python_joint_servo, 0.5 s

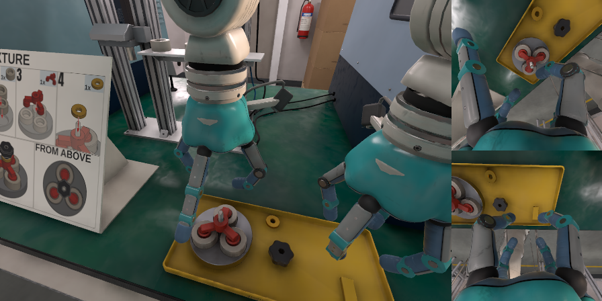R joints 70 39 -82 122 72 -83 -124, 314 -105 121, 0 0 -100, -74 -68 0, 52, tips 0 -33 123, 32 0 123, 0 33 123, -33 0 124. L joints 90 33 -98 110 -95 66 -4, 355 68 129, -1 0 -100, -17 -99 0, 37, tips 0 27 112, 93 0 112, 0 -24 111, -94 0 111. Torso joints 470. Base. Head 12 36. Camera 162 18 329, 79 16 -59, 20 -98 0
right.servo_j([1.229, 0.677, -1.432, 2.133, 1.248, -1.447, -2.171])
right.gripper.move(0.052)
right.move_thumb(0.000, -0.033, 0.123)
right.move_index(0.032, 0.000, 0.123)
right.move_middle(0.000, 0.033, 0.123)
right.move_ring(-0.033, 0.000, 0.124)
left.servo_j([1.570, 0.567, -1.702, 1.917, -1.650, 1.154, -0.078])
left.gripper.move(0.037)
left.move_thumb(0.000, 0.027, 0.112)
left.move_index(0.093, 0.000, 0.112)
left.move_middle(0.000, -0.024, 0.111)
left.move_ring(-0.094, 0.000, 0.111)
torso.move(0.470)
base.move(0.000, 0.000, 0.000)
head.move(0.202, 0.631)

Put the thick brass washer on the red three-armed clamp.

right.servo_j([1.230, 0.801, -1.458, 2.225, 1.251, -1.408, -2.418])
right.move_thumb(0.000, -0.032, 0.123)
left.servo_j([1.523, 0.291, -1.686, 1.533, -1.618, 1.155, -0.191])
left.gripper.move(0.036)
left.move_thumb(0.000, 0.025, 0.111)
left.move_index(0.094, 0.000, 0.110)
left.move_ring(-0.096, 0.000, 0.108)
